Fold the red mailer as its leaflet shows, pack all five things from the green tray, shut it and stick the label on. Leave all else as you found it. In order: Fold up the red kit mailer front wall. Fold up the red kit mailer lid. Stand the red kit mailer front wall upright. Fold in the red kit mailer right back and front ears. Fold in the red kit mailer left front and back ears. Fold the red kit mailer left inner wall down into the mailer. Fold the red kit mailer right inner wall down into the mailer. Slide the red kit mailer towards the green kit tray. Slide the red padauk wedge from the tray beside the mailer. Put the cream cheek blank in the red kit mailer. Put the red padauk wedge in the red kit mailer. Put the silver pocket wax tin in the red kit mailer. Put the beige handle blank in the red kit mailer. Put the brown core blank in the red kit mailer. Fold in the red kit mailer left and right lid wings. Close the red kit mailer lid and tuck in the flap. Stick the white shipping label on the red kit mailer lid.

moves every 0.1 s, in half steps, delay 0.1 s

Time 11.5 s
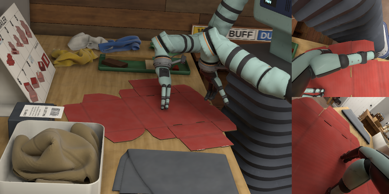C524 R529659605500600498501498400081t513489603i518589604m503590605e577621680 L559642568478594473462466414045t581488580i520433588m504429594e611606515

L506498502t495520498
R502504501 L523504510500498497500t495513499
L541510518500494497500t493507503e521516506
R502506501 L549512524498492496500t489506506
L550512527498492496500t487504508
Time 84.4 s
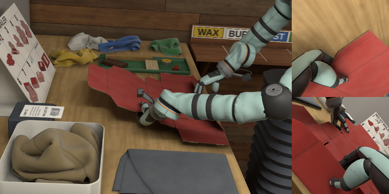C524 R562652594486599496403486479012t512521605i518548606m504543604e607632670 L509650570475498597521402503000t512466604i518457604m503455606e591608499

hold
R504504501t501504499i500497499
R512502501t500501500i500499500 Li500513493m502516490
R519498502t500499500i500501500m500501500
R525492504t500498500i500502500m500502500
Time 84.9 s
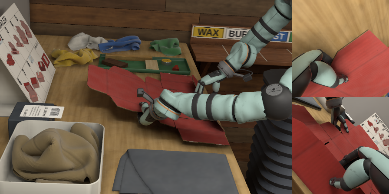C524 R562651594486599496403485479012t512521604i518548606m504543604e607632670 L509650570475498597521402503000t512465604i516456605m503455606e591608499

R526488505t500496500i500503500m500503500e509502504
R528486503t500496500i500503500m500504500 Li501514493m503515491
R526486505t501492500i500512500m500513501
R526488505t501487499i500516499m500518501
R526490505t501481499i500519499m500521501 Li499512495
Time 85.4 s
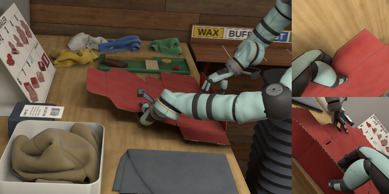C524 R569649594485599496404484479024t512515604i518554606m504549604e611634670 L509650570475498597521402503000t512466604i518456604m502456605e591608499

R528492503t500488500i500513500m500516501
R528490503t500497500i500507500m500510500 Li497510496
R528490503t500504500e511506498
R526488502t500505500
R522482501 Li499514493
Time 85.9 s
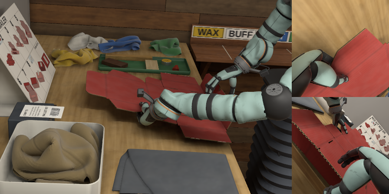C524 R576647595484599496404484479058t513502604i518573605m504572605e616636670 L509650570475498597521402503000t512465604i518456605m502456605e591608499

R513476502t500502500
R506472502
R503472502 Lt505472485i502516493
R503472502
R503476500
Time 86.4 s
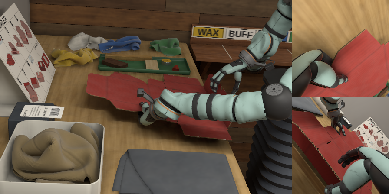C524 R579641595484599496404484479055t513505604i518573605m504573605e619638666 L509650570475498597521402503000t511465604i515456605m502456605e591608499

R501480498 Li501515493m503514492
R503488500e493498492
hold
R502496501
Li502515492
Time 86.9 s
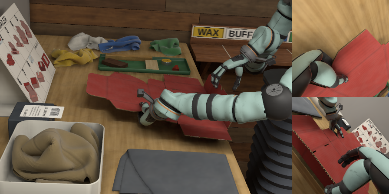C524 R579637595485599496404484479055t513505604i518573605m504573605e619639663 L509650570475498597521402503000t512466604i515456605m502456605e591608499

hold
R493492500
R477480498
R464478495499502502500
R454488491499502504500
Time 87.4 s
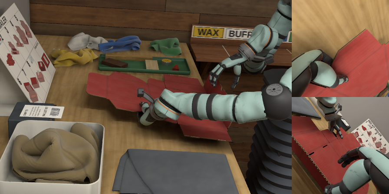C524 R576635595485599496404484479055t513505604i518573605m504573605e617638661 L509650570475498597521402503000t512466604i516456605m502456605e591608499

R451498488499500504500e454476508
R450500490499500504500
R463500492499502504500
R485498496
hold
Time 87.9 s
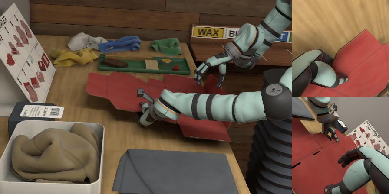C524 R563635592482598496404481480055t513505604i518573605m504573605e608634661 L509650570475498597521402503000t512466604i516456604m502456605e591608499

Li501514494
R503498502
R502504501t500506500i500495500m500495500 Li501515493
R502512501 Li502516492
R502520501t500506500i500495500m500495500
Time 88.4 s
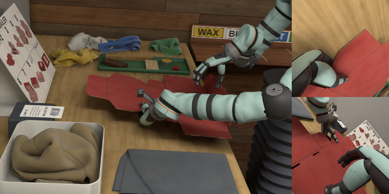C524 R563635592481598496404481481053t513506604i518572605m504572605e608633661 L509650570475498597521402503000t512466604i515456605m502456605e591608499

R500528500t500505500i500495500m500495500 Li499512494
R499532502t500504500i500495500m500495500e493492522
R497534500t500504500i500495500m500495500 Lt503471484i497510495
R496534502t500504500i500495500m500495500 Li495507497
R498534503t500504500i500495500m500495500 Lt503471484i495508496
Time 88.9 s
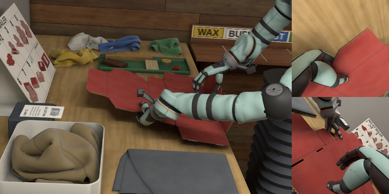C524 R562642591481598496404480481038t513514604i518564605m504564605e607632665 L509650570475498597521402503000t513466604i522457605m502457605e591608499

R500532503t500504500i500495500m500495500 Li497512494
R500526503t500503500i500495500m500495500 Li499514493
R499522502t500504500i500495500m500495500
R499520502t500504500i500495500m500495500 Li502516492
R500516500t500504500i500495500m500495500e491494508 L502496501500500503500
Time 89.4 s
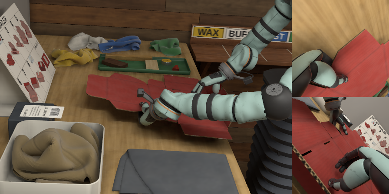C524 R561652592481598496404481481024t513519604i518556605m504556605e608632668 L509650570475498597521402503000t511465604i514456604m502456605e591608499

R502512501t500504500i500495500m500495500 L502496501501500506500
R502510501t500504500i500495500m500495500 L502496501498500509500i499513494
R502510501t500504500i500495500m500495500 L502496501499500512500
R502510501t499504500i500494500m500495500 L502496501500502513500
R500510503t500504500i500494500m500495500 L503496502499502514500
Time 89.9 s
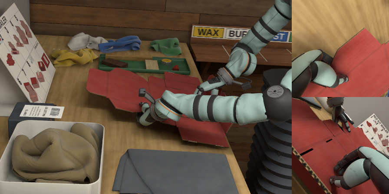C524 R561656592481598496404480481012t513525604i518549606m504549605e607632669 L509650570475497597526404504000t512465604i518456605m502456605e592609499

R499514504t500504500i500495500m500495500 L502496501498500516500
R498516503t500505500 L502496501500500517500
R496520502 L500496500500502517500
R496522502t499504500 L499496502500502517500t504472485m503515491
R496522502t500504500 L499498502498502516500
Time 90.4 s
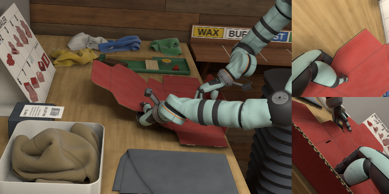C524 R561658592481598495404481481000t513531604i518541605m504542605e607632670 L510649570477494597542409504000t512465604i518456605m502456606e595613499

R493524502 L499498502499500514500
R493524502t500503501 L499496502500500510500
Lt504473485m502516490
R493526502t500501500i500499500
Rt501506498i499494498m500497499
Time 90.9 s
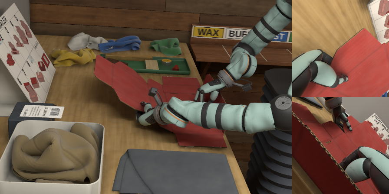C524 R562658592481598495404481480000t512534605i518543606m504542605e607632670 L510649570478493597552415505000t512465604i518455605m503456606e597616500

Rt502514494i499489495m500495497 Lm501517489
Rt504527486i498480490m501490494
Rt505528484i497481489
Rt505525486i497482490 Lt499505500i500500501m501500500
Rt505522487 Lt498517501i500501500
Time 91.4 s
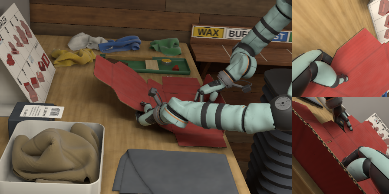C524 R561659591481598495404480480000t511541602i518538604m502538603e607632670 L510649570479493597552415505000t513465604i518455605m503456605e597616500

Lt496528502i500501499
Lt495531501i500501499m500501500
Lt496527498
Lt497522495m499502499
Lt498518495
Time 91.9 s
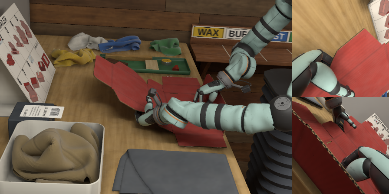C524 R561659591481598495404480480000t511541602i517537603m502538603e607632670 L510649570479493597552415505028t508494606i518454605m504454606e597616500

hold
Lt499505498
Lt499502499
hold
hold
L506492502500502497500
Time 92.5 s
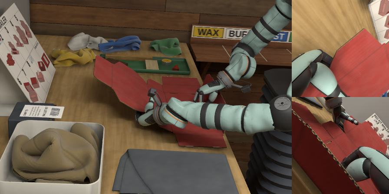C524 R561659591481598495404480481000t511541602i517537603m502538603e607632670 L510649570479493597552414505049t505516600i518454605m503454606e597616500

L512486504498506499500
L513482502497506508500
L513480502495506516500
L518480503494506525500
L520478503492506531500
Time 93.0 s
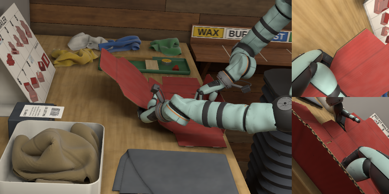C524 R561659591481598495404480480000t511541602i517537603m502538603e607632670 L512646570483494598556417505050t505516600i518454605m503453606e599615497

L523478502492508531500
L526478502492508531500
L526480502492506531500
L528482503492506531500
L528484503492506531500i500501500
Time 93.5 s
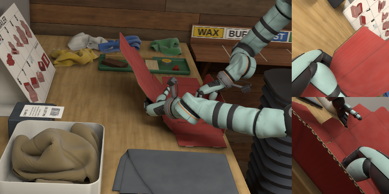C524 R561659591481598495404480481000t511541602i517537603m502538603e607632670 L519641571490498599578438507050t505516600i518454605m503453607e605618494

L528486503490506530500
L528488503490504527500
L528490503489504524500
L528492503490504523500
L529494502490504523500
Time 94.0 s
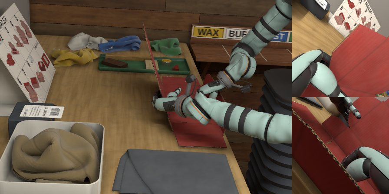C524 R561659591481598495404480481000t511541602i517537603m502538603e607632670 L525638571493504600591459508050t505516600i518454606m503453607e613622492

L529494502490504523500
L529496502490504523500i500502499
L529498502490502523500
L529498502489502524500
L527500500492502524500i500501500
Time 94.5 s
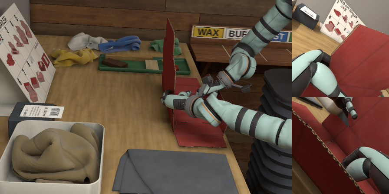C524 R561659591480598495404480481000t511541602i517537603m502538603e607632670 L533638571494513599598482508050t505516600i518455605m503453607e620625491

L528502499493500522500
L528504499492500521500
L526506499493500520500
L523508500494500518500
L522506501494500515500
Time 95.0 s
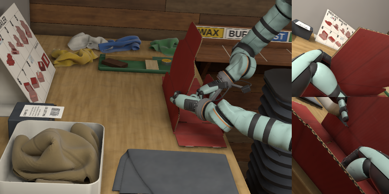C524 R561659591480598495404480481000t511541602i517537603m502538603e607632670 L541639570491519598600504508049t505516600i518455605m503453607e630631494

Rm502494497 L519506502495500514500
L517506500496500512500
L513506500496500509500
L512506501496500509500
L507504500
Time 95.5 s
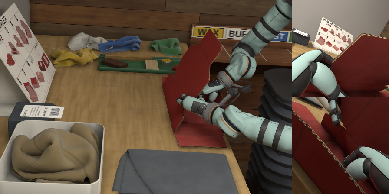C524 R561659591480598495404480481000t511541602i517537603m502538603e607632670 L546641570489523597598517508049t505516600i518455605m503453607e638635498

hold
hold
L504504501496500505500
L512508501496498509500
L514510501496498512500
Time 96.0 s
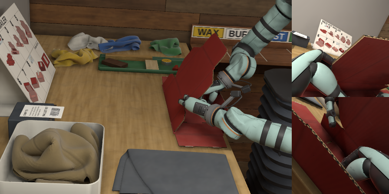C524 R561659591480598495404480481000t511541602i517537603m502538603e607632670 L547642570488524596597522507049t505516600i518455605m503453607e641636500

L512510501496500512500
L510510503494500511500
L508510503496498509500
L506508502497498508500
L506506502497500508500
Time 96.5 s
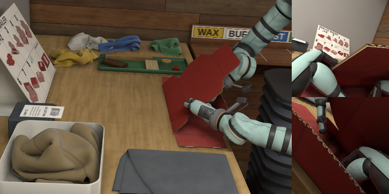C524 R561659591480598495404480481000t511541602i517537603m502539603e607632670 L550645570484526595594532507049t505516600i518455605m503454606e647640507

L506508502498500506500
L504506501498498503500
L502504501
hold
L499502502500502500500
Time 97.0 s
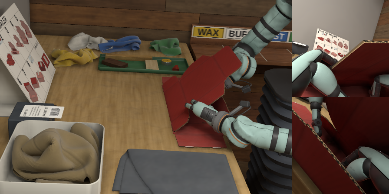C524 R561659591480598495404480481000t511541602i517537603m502539603e607632670 L552647570481527594592537508050t505516600i518455605m503451607e650641510

hold
hold
L493494502503500492500
L486488502505500486500
L480482500506502482500
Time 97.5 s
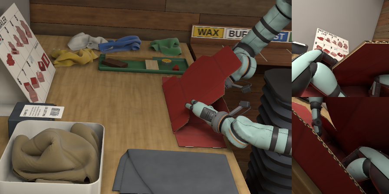C524 R561659591480598495404480481000t511541602i517537603m502539603e607632670 L552646570482527595593536507049t505516600i518455605m503452607e649640509

L477480500507502478500
L470478503508502476500
L468478506511502476500
L468480506511502476500
L466482505509500474500
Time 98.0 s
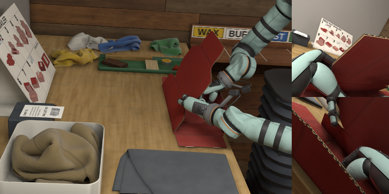C524 R561659591480598495404480481000t511541602i517537603m502539603e607632670 L545641570489522597598516508048t505516600i518455605m503455606e637635498

L462486504508500473500
L460490503509500472500
L460494503511500468500
L460498503512498467500
L460502500512496467500
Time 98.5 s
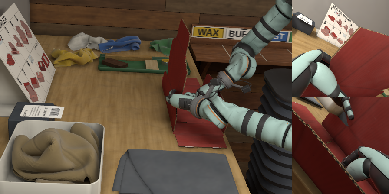C524 R561659591480598495404480481000t511541602i517537603m502539603e607632670 L536637571495514599599489507048t505516600i518455605m503455606e622626491

L463504500512496467500
L466506499513496470500
L467508500510496473500
L470508503508496476500
L474508501507496478500
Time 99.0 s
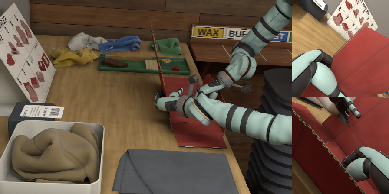C524 R561659591480598495404480481000t511541602i517537603m502539603e607632670 L527638571494504600592462507048t505516600i518455605m503456605e612621492

L477508500507496480500
L482508501505498484500
L490504500502498491500
L497500500500498497500
hold
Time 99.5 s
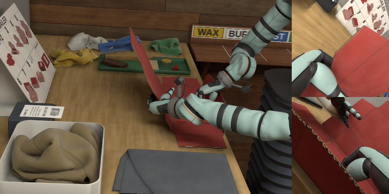C524 R561659591480598495404480481000t511541602i517537603m502538603e607632670 L521640571492499600583445506048t505516600i518455605m503456605e607619494

hold
hold
hold
L498500503
L496500502
hold
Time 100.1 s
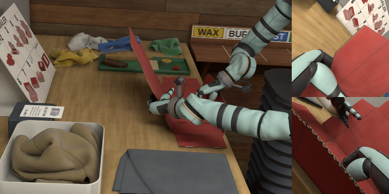C524 R561659591480598495404480481000t511541602i517537603m502538603e607632670 L521641571491499600583445507048t505516600i518455605m503456605e607619493

hold
hold
L493502502503500490500
L485508504504498481500
L480510503507496478500
L482510501507496478500
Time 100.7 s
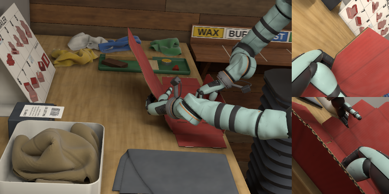C524 R561659591480598495404480481000t511541602i517537603m502538603e607632670 L519641571491498600579439506048t505516600i518455605m503456605e605618494

L484510501504496478500
L486510502503496482500
L489508502502496487500
L493506502503498490500
hold
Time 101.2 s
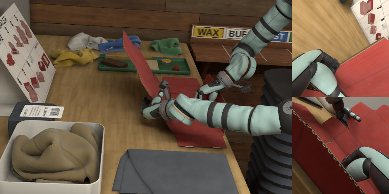C524 R561659591480598495404480481000t511541602i517537603m502538603e607632670 L515644571486495599567426505048t505516600i518455605m503456605e601616496

hold
L499498502498500499500
hold
hold
R496498509
